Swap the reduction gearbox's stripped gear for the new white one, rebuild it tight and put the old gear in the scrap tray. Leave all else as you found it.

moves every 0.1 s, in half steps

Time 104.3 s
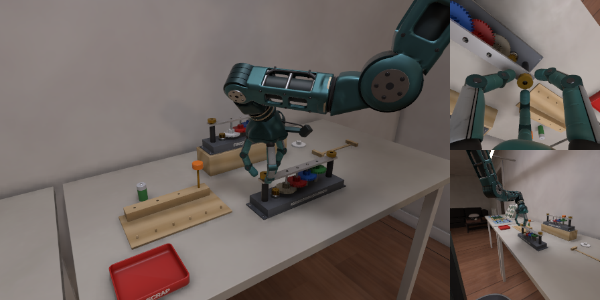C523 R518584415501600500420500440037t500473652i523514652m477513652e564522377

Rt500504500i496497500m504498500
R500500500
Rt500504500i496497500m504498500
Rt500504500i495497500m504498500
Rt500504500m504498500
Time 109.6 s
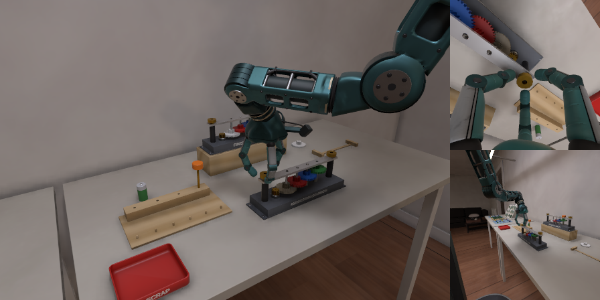C523 R518584415500600500421500439037t500473652i524514652m477513652e564522376

hold
hold
Rt500504500i496498500m503498500
hold
Rt500505500m503498500
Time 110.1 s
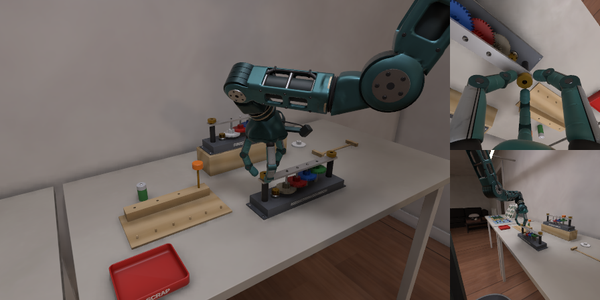C523 R518584415500600500420500440031t500477652i521512652m479512652e564522376

Rt500504500i496498500m504498500
Rt500504500i496498500
Rt500499500i496498500m504498500
Ri501500500m504498500
hold
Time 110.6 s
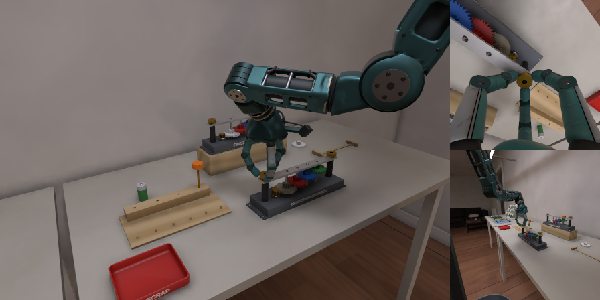C523 R518584415500600500420500440026t500477653i519511653m483510652e564522376

R500502500500488500500t500502499i498499499m501500499
R500502500500466500500t500513495i484491492m513492492
R500500500500450500500t500519491i476486486m521488486
R500498500500444500500t500516492i480488488m518489489
R500498500500444500500t500518491i477487486m522487487
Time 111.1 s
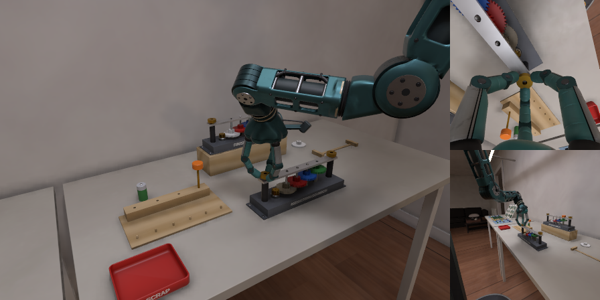C523 R518584415501600500448500414021t500480652i517510652m485509651e568524374

R500498500500444500500t500521489i473485482m525485483
R500498500500444500500
R500498500499444502500i474485483
R500498500501444503500
R500498500501444503500
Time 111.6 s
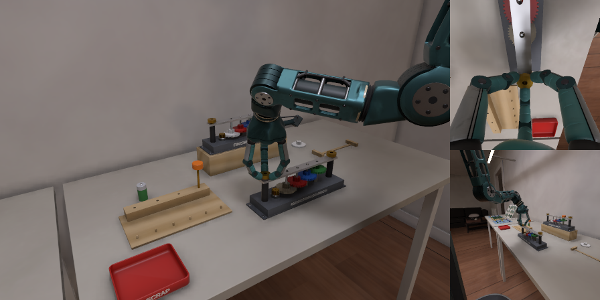C523 R518584415500600500499500400021t500480651i516509652m485509651e577526370

R499498502500444500500
R497498501500444500500
R500498500500444500500
R500498500499444502500t500521489i471485481m527484481
R499498502499444502500i472485481
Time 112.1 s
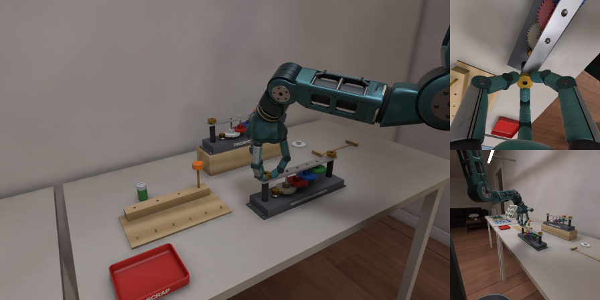C523 R518584415501600500545499411021t500481651i516509652m485509651e584527368

R499498502502444501500i472485481
R497498501502456501500i471485481
Rt500524486i468483477m530483477
Rt500527484i465482473m533481474
Rt500528483i464481472m535480472
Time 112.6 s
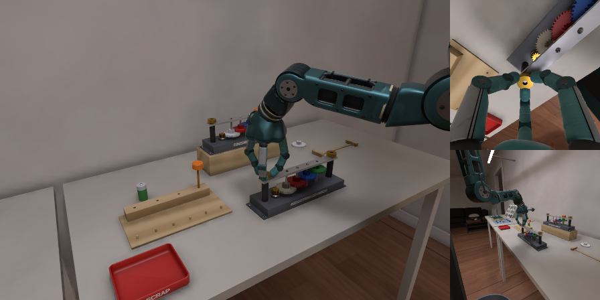C523 R519584415500600500569500428020t500482651i516509651m485509651e586528367

Ri464481472
R497498501500500500500t500514493i480490488m520489488
Rt500499500i500500501m501500500
Rt500499500i501500500m499500500
Rt500499500i501501500m499500500
Rt500498500i501500499m499500500
R500500500t500497500i501501499m499501499
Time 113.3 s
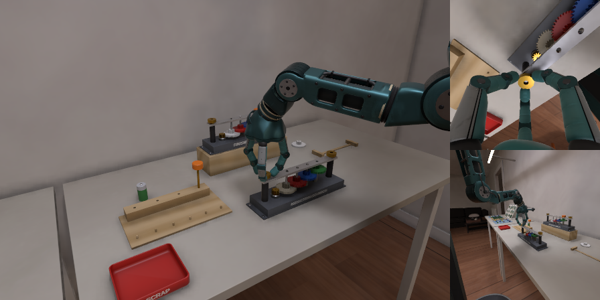C523 R518584415500600500569500428026t500479651i519511652m482510652e586528367

Ri502501499m498501499
Rm498501499
Rm498501500
Rt500498501i502501501m497502501
R501502498500520500500t500497501
R501502498500556500500i502501501
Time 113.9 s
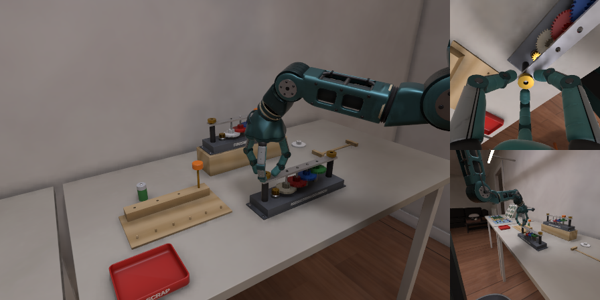C523 R518584415500600500568500427032t500476652i522512652m479512652e586528367

R500500500500580500500
R499500502500590500500t500499500m499501500
R498500499500590500500
R498500499500590500500
R500500500500590500500
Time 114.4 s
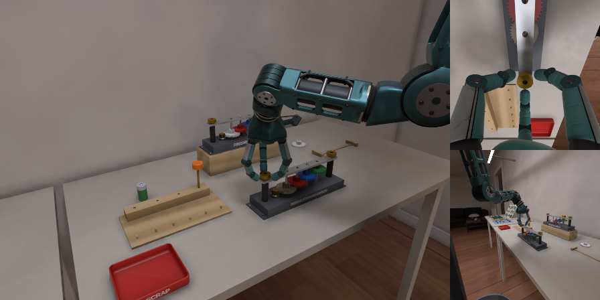C523 R518584415500600500490500400036t500473652i523513653m477513652e577526370

R500498500500590500500
R497498501499590497500
R497500501499590497500
R500500500500570500500
R500500500500534500500
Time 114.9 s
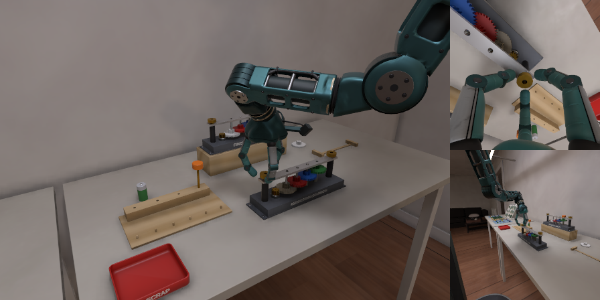C523 R518584415500600501423500437036t500473652i523513653m477513652e565522376

hold
R500498500498500499500
Rt500505500i495497500m503498500
R500500500
Rt500505500m503498500
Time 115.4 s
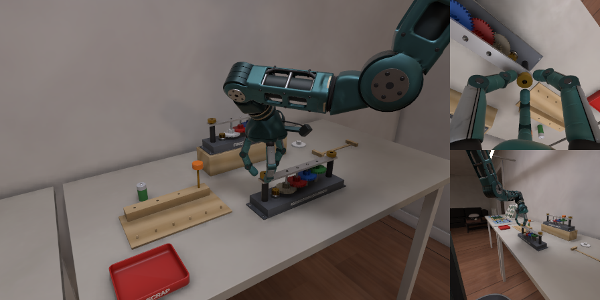C523 R518584415500600500420500440030t500477652i520511653m479512652e564522377

Rt500505500i495497500m503498500
Rt500499500i499500500m503498501
Rt500499500m503498501
R500502500500488500500m504498500
R500502500500466500500m505497500
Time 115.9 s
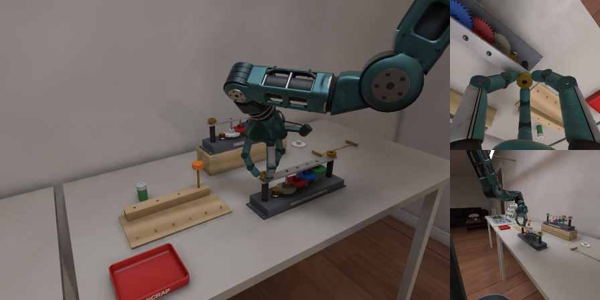C523 R518584415500600500422500437026t500478653i519511653m483510653e564522376

R500500500500448500500m503498500
R500498500500444500500t500512495i484491492m514492492
R503500499500444500500t500524488i471483481m527484480
R503500499500444500500t500530481i463478469m536479468
R503498499500444500500t500528483i463479470
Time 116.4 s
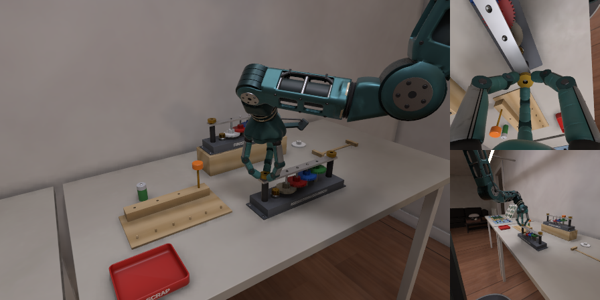C523 R518584415501600500462500407020t500481651i517510652m486508652e571525372

R503498499501444503500m534480470
R503498499501444503500i463479470
R503498499500444500500m534481471
R502498501500444500500
R502498501499444502500
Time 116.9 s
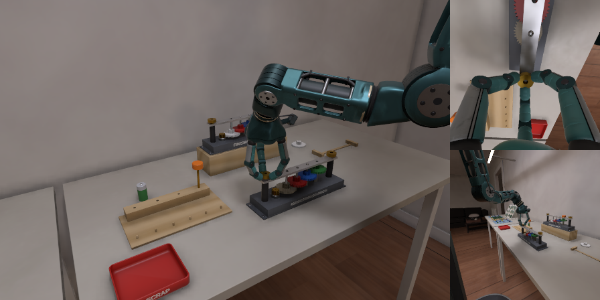C523 R518584415501600500509500400019t500482651i517510652m486508652e580527369

R502496501499444502500
R504496502501444503500
R502498501501444503500
R501498503500444500500
R501498503500456500500
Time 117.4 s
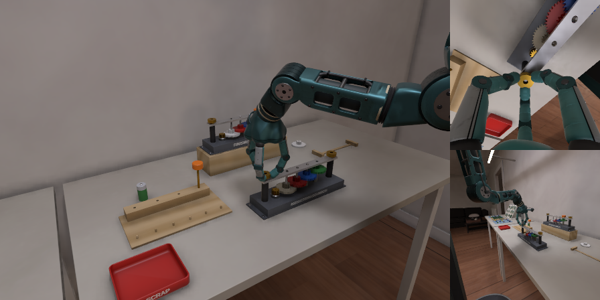C523 R518584415501600500562499421019t500482651i517510652m486508652e585527367

R501498503501478503500
Ri462479469m535481471
Ri462479469m535482471
Ri462480469m535482471
Rt500514493i478488487m520490488
Rt500501500i499500500m501500500
Rt500499500i501500500m499500500
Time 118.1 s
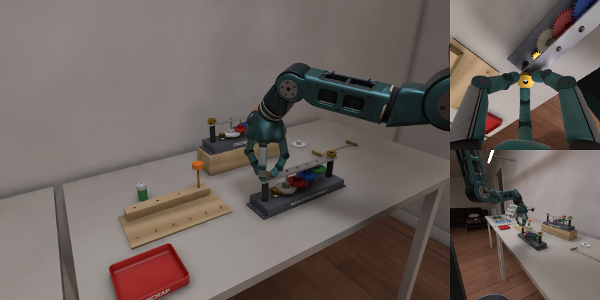C523 R518584415500600501569500428022t500481652i518511653m485509652e586528367

Rt500499500i501501500m499500500
Rt500498499i501501499m500500499
Rt500498499i502501499m499500499
Rt500494500i504502500m494504499
Rt500495501m493504499
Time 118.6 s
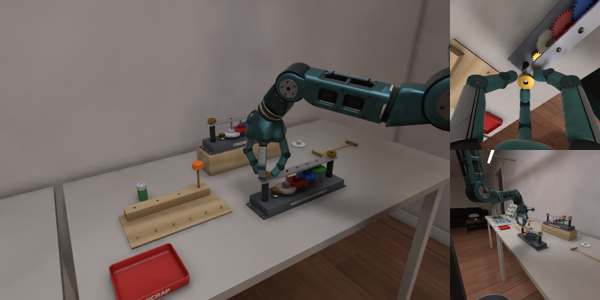C523 R518584415500600500569501428032t500476651i522512652m480511652e586528367

Rm494503500
Rt500499501m498501501
R500500500498520499500
R500500500498556499500
R500500500501580498500
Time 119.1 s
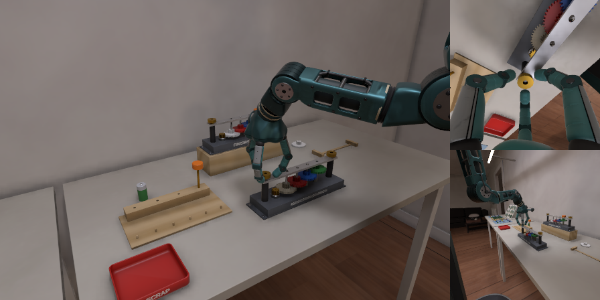C523 R518584415500600499547500412037t500474652i523513652m477513653e585527367

R500500500501590498500
R498498499500590500500
R498498499500590500500
R498500499500590500500
R497500501501590498500
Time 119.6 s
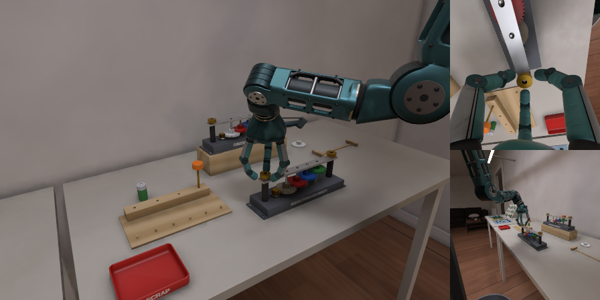C523 R518584415500600500465500406037t500474652i523513652m477513653e574526371

R499500502501590498500
R500500500500590500500
R500500500500570500500
R500500500499534497500
hold
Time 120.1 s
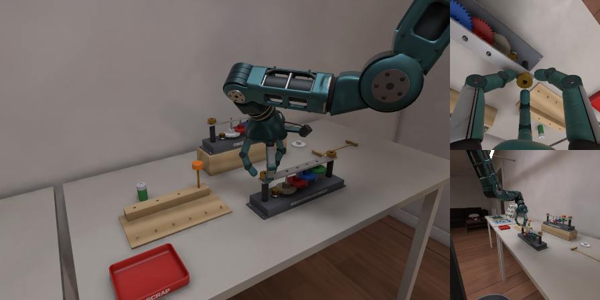C523 R518584415501600500420501440037t500474652i523513652m477513653e564522376

hold
Rt500504500i496498500m505497500
hold
Rt500504500i496498500m505497500
Rt500504500i496498500m505497500
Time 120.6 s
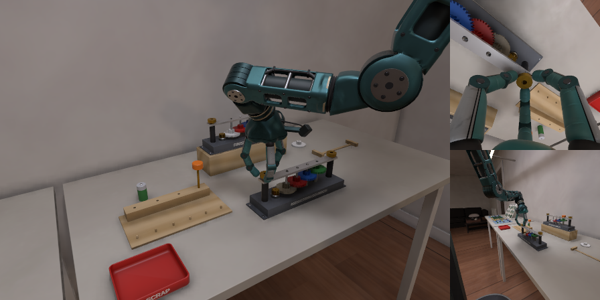C523 R518584415501600500420501440027t500477652i519511652m482510653e563522377

Rt500499500i496498500m505497500
Rt500499500i496498500m505497500
R500500500t500506498i494496497m507496496
Rt500519492i479488487m522488486
Rt500528485i467481475m533481474
Rt500530482i464479470m536479469
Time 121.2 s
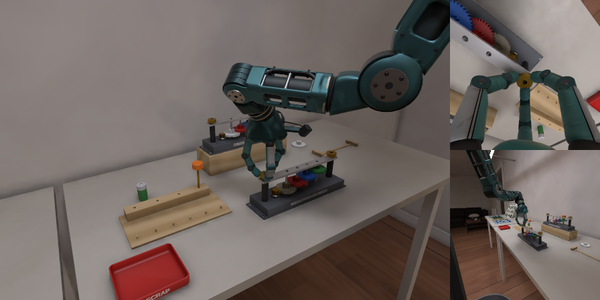C523 R518584415501600500420501440021t500480652i516509652m485509652e563522377

R500498500499488502500t500527484i467481474m534481473
R500498500499466502500t500521489i473485481m527485480
R501498498500448500500t500521489i471484480m528484480
R501498498502444501500t500523488i469483478m529484478
R501498498502444501500t500524487i468482476m531483477
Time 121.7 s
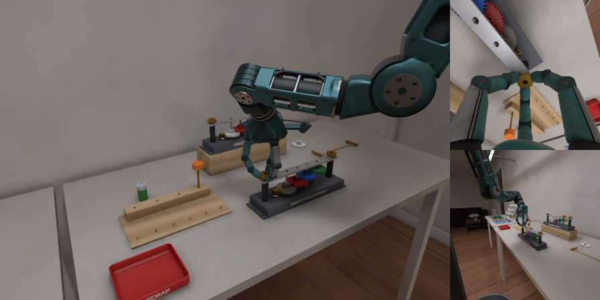C523 R518584415501600500440500420020t500481651i517510652m486508652e568524374

R501498498500444500500t500527484i465480472m534481473
R500498500500444500500t500528483i464480470m535481471
R502498501500444500500i463480470m535481471
R502498501499442502500i463480470m535481471
R502498501499444502500i464480470m535481471
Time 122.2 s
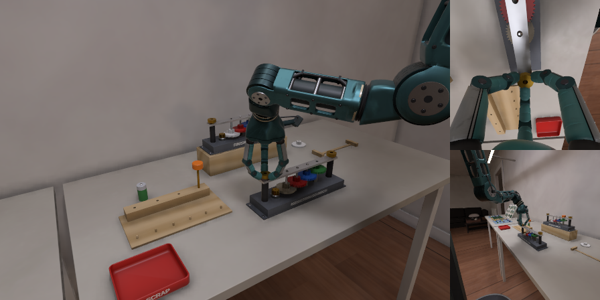C523 R518584415501600499493499400019t500481651i517510652m486508652e577526370

R502498501502444501500i464480471m535481471
R502498501502444501500i464480470m535482471
R502498501499444502500i464480471m535482471
R501498503499444502500i463480470m535482471
R501498503500444500500i463480470m535482471
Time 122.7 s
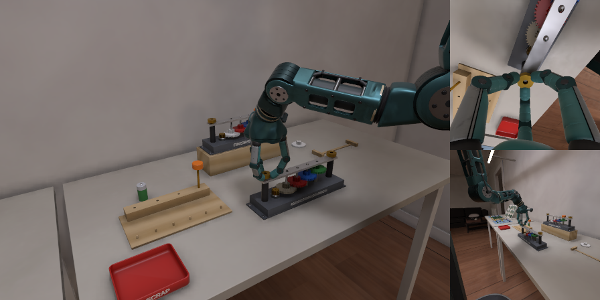C523 R518584415501600500545499410019t500481651i517510652m486508652e584527368

R501498503502444501500i463480470m535482471
R501498503501458503500i463481471m536482471
R501498503499480502500i463481471m536482471
Ri463481470m536483471
Ri463481470m536483471
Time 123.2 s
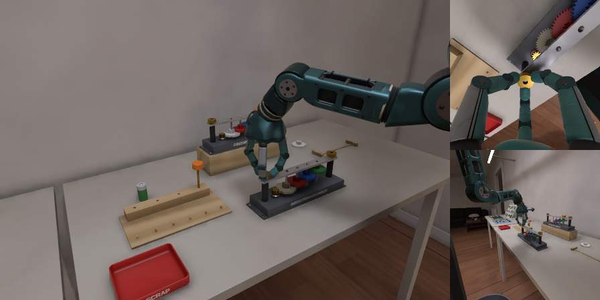C523 R518584415500600500569500428019t500482651i517510652m486508652e586528367

Ri463481470m536483471
Rt500514493i479489488m520491488
Rt500501500i499500500m501500500
R498498504500500500500t500499500i501500500m499500500
Rt500499500i501500500m499500500
Rt500498499i501500499m500500499
Rt500497499i501501499m499500499
